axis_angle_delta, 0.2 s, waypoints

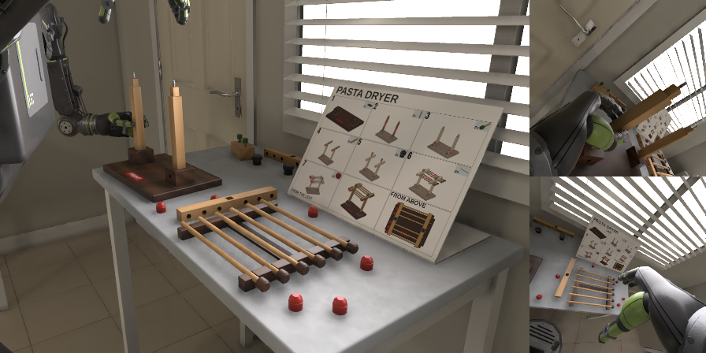R 285 -72 415, 0 0 -100, 100 0 0, 96, tips 15 -12 123, 21 106 124, 4 106 125, -13 107 122, -28 104 102. L 252 466 135, 53 -85 0, -85 -53 0, 22, tips 16 -28 124, 24 -65 125, 6 -65 126, -10 -43 56, -22 -42 51. Base. Camera 274 -829 401, 25 91 -33, 96 -27 0

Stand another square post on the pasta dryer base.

right position: 0.0 0.0 0.0
left position: -0.6 1.1 0.0; rotation: 0.44 0.89 -0.16 0.2; gripper: 3.4; thumb: -0.1 0.8 0.0; index: 0.0 -0.9 0.0; middle: 0.0 -0.9 0.0; ring: 0.0 0.1 0.2; little: 0.0 0.1 0.1
